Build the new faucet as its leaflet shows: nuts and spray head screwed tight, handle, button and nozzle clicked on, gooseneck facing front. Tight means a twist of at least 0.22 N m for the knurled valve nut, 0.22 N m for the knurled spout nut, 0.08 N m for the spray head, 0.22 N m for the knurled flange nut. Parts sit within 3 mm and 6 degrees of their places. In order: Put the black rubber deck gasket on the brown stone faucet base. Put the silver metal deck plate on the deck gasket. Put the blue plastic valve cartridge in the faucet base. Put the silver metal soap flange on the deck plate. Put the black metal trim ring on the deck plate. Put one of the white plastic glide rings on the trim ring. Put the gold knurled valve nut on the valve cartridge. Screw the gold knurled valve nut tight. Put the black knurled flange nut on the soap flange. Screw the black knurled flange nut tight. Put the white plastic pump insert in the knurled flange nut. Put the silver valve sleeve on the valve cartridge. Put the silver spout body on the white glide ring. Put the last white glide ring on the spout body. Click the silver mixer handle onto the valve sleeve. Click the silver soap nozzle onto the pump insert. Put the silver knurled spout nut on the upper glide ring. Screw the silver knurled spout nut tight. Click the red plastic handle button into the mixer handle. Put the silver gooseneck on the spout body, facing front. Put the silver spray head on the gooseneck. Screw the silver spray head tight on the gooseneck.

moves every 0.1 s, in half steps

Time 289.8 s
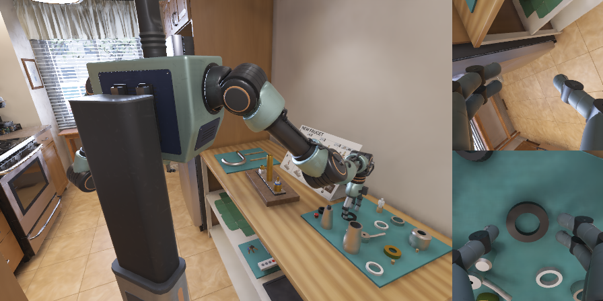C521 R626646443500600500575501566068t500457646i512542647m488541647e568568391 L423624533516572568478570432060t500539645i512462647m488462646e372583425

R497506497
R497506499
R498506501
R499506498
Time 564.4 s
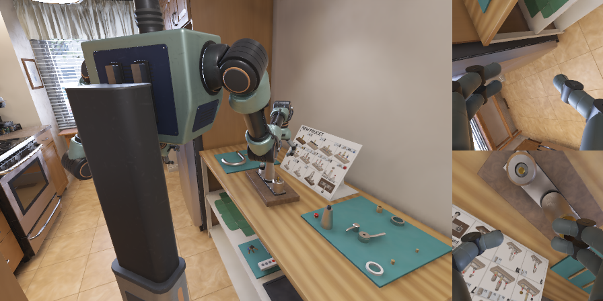C521 R566604500503600505413500549051t500465632i512533632m488533633e533565426 L423612533516572568478570432060t500539645i512462647m488462646e371571425

R571510432499528503500
R569510432496528502500
R566510434496528502500
R565512432498526501500
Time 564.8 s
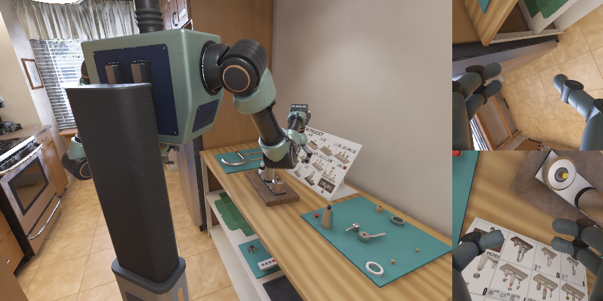C521 R581606486503600503424500565051t500465632i512533632m488533633e545566415 L423612533516572568478570432060t500539645i512462647m488462646e371571425

R561512427498526501500
R553514424499528503500
R547516420499528503500
R545520416498528501500
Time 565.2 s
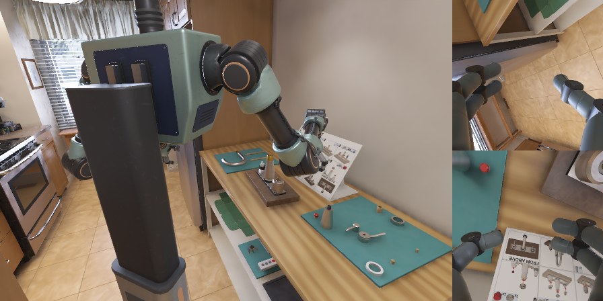C521 R592610471502600502439500579051t500465632i512533632m488533633e555565400 L423612533516572568478570432060t500539645i512462647m488462646e371571425

R545520414500528500500
R543520415500528500500
R540518414499528503500
R537516418499528503500
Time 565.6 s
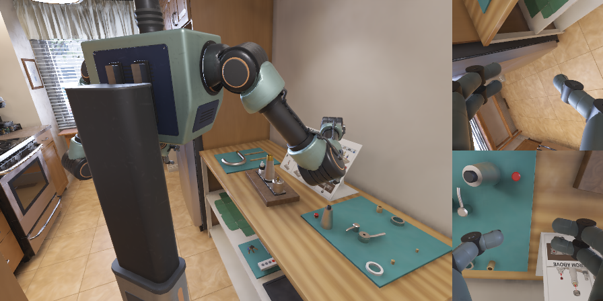C521 R602614453501600501456500590051t500465632i512533632m488533633e564560382 L423612533516572568478570432060t500539645i512462647m488462646e371571425

R537518418500528500500
R537520418500528500500
R538518419499528503500
R539518417499528503500
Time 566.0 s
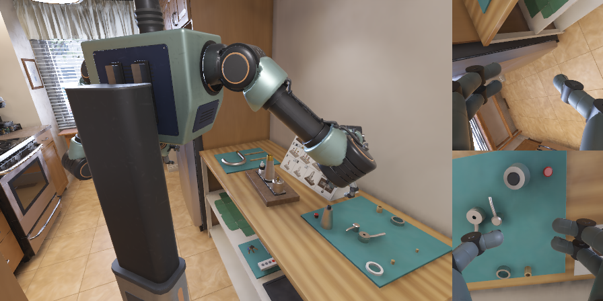C521 R610618436500600500475500597051t500465632i512533632m488533633e570550367 L423612533516572568478570432060t500539645i512462647m488462646e371571425

R531522413500526500500
R519528410500522500500
R510530409500518500500
R508530408500518500500
